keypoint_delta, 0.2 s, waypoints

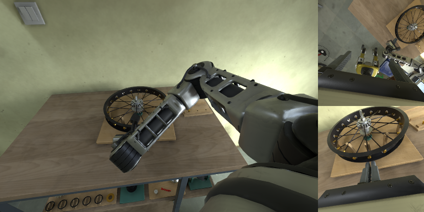R -95 440 359, -6 60 80, 100 0 7, 4. L -266 -4 163, 0 100 0, 77 0 63, 110. Base. Head -39 39. Camera 506, 0 63 78, 100 0 0

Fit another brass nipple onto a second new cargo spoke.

R499500501506501501497501500 L500500500 B500500500 E501500
